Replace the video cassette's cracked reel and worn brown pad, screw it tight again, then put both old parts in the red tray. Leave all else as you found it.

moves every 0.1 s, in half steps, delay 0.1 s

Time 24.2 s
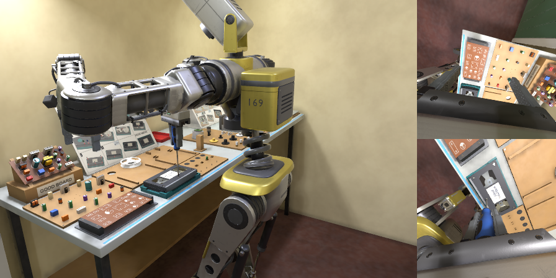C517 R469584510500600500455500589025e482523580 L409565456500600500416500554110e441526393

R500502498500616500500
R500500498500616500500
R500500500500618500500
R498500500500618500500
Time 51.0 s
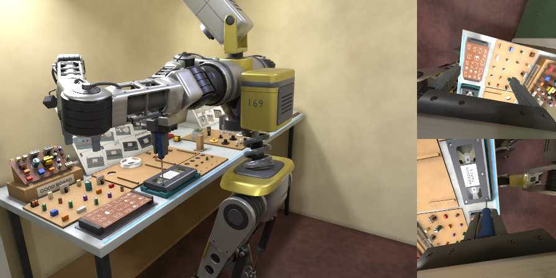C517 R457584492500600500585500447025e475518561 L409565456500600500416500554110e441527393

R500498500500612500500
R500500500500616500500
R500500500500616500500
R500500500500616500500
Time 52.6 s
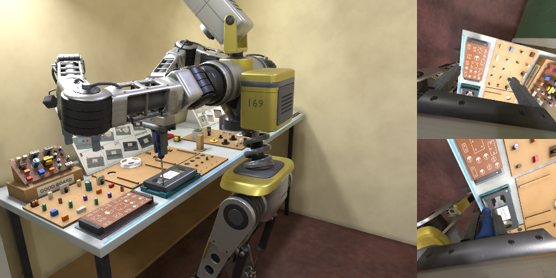C517 R457584492500600500442500581025e477506557 L409565456500600500416500554110e441527393

R500500500500618502500
R500500500500616500500
R500500500500616500500e508470483
R500500500500616500500
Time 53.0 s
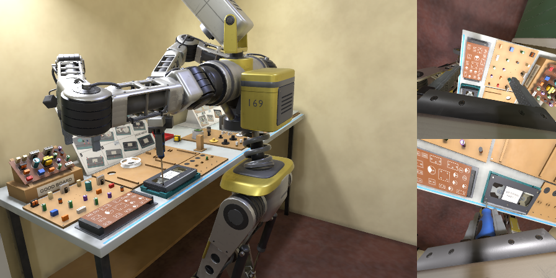C517 R457584492500600500528500596025e478500555 L409565456500600500416500554110e441527393

R500500500500616498500
R500500500500608498500
R500508500500568500500
R500512500500514500500
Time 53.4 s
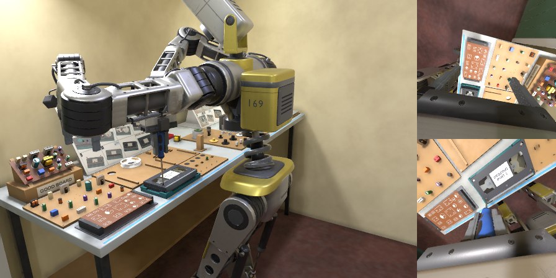C517 R457585492500600500589500546025e480495551 L409565456500600500416500554110e440527393

R500512500500452500500
R502512500500406500500
R502512502500386500500
R500512502500380500500
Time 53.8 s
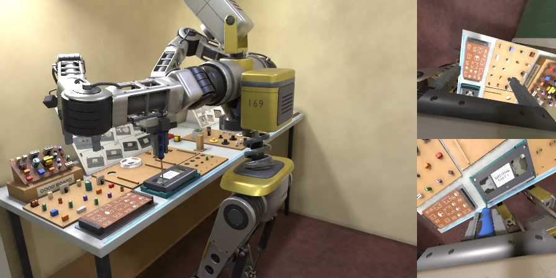C517 R457585492500600500562500579025e479499554 L409565456500600500416500554110e441527393

R500512502500380498500
R500512502500380498500
R500512502500380500500
R502512502500380500500
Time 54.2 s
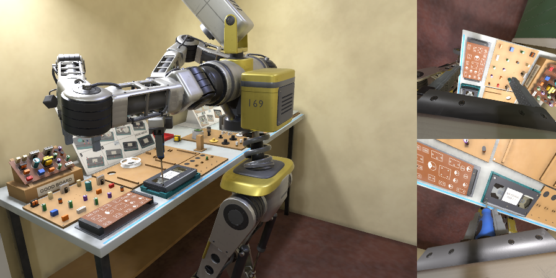C517 R457585492500600500477500597025e477505557 L409565456500600500416500554110e441527393

R502512502500380500500
R500512502500380500500
R500512502500380500500
R500512502500382500500
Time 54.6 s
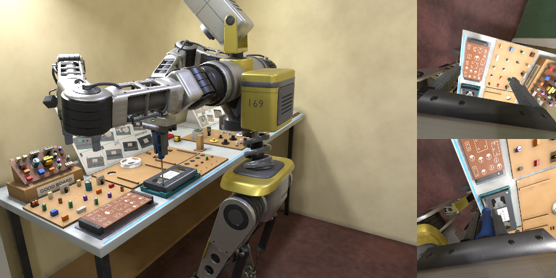C517 R458585492500600500409500542025e476509559 L409565456500600500416500554110e441527393

R500512502500382500500
R500512502500380500500
R500512502500380500500
R500510500500380500500
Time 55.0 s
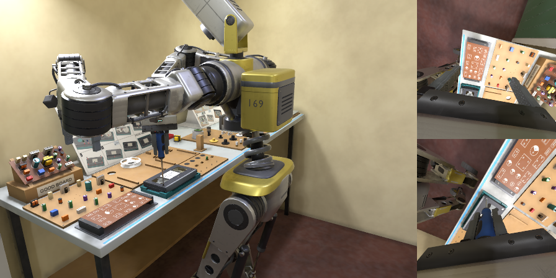C517 R458585492500600500410500456025e476513560 L409565456500600500416500554110e441527393

R500510500500380500500e498512500
R500510500500380500500
R500510500500380500500
R500510502500380500500
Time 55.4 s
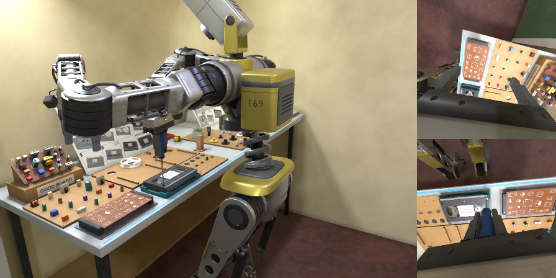C517 R458585492500600500478500402025e475515560 L409565456500600500416500554110e441527393

R498510502500380498500
R498510500500380498500
R500512500500382500500
R500512500498390500500
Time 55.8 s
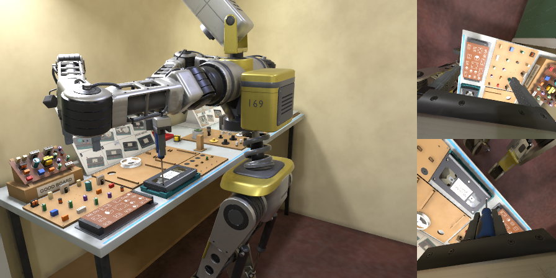C517 R457585492501600501563500422025e475517561 L409565456500600500416500554110e440527393

R500512502498430500500
R500512500500474500500
hold
hold
